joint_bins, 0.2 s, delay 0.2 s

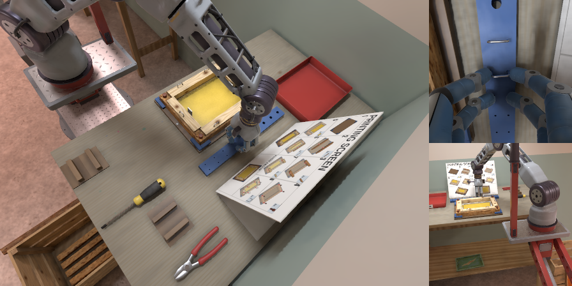R joints -27 50 78 0 52 28, 889 308 853, 0 0 -100, 100 -2 0, 22, tips 18 -18 146, 18 19 146, -18 15 145, -18 -15 145. Torso joints 380. Base. Camera 1036 -15 1505, -27 35 -90, 65 75 10

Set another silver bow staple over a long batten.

128 128 128 128 128 124 11 128 129 128 128 127 128 128 126 128 128 129 128 128 128 128 128
